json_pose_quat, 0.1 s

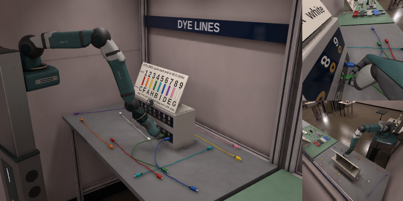R 463 -468 62, 71 5 -70, -36 -83 -43, 0, tips 12 38 124, 16 60 125, 7 45 63. Base. Camera -563 -1334 737, 70 63 -34, 67 -74 -1
{"arm": {"position": [0.463, -0.468, 0.062], "rotation": [0.137, -0.884, 0.262, -0.363], "gripper": 0.000, "thumb": [0.012, 0.038, 0.124], "index": [0.016, 0.060, 0.125], "middle": [0.007, 0.045, 0.063]}, "base": [0.000, 0.000, 0.000]}

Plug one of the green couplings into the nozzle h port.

{"arm": {"position": [0.473, -0.470, 0.061], "rotation": [0.137, -0.884, 0.256, -0.366], "thumb": [0.020, 0.070, 0.107], "index": [0.023, 0.026, 0.107], "middle": [0.007, 0.045, 0.062]}}
